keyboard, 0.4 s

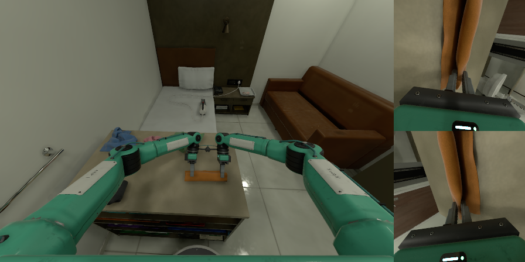R 144 695 387, -3 73 -68, 3 69 73, 10. L -28 695 394, -3 73 -69, -3 -69 -73, 14. Base. Head 0 42. Camera 1521, 0 67 74, 100 0 0

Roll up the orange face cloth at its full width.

R> r1 w2 i12 l1 z27 L> r1 w2 i12 l1 z6
